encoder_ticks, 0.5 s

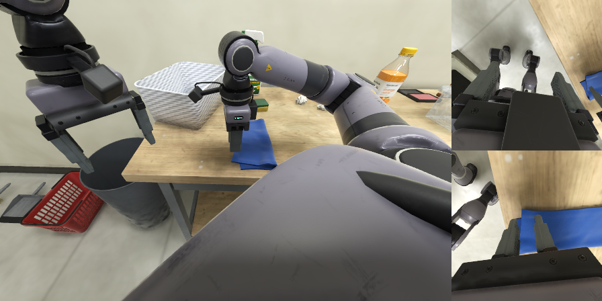R joints 81 66 -61 125 -82 110 8, 340 -295 76, 0 -2 -100, 78 -63 1, 28. L joints 113 -4 -86 72 -69 99 -102, 399 -60 162, 0 0 -100, 0 -100 0, 94. Torso joints 301. Camera 119 -57 351, 53 -50 -68, -68 -73 0
2966,2802,1354,3476,1119,3295,2143,28,3335,2008,1066,2867,1268,3173,887,94,301

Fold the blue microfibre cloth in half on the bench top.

2882,2817,1312,3491,1024,3213,2122,22,3335,2007,1067,2866,1268,3174,887,94,301
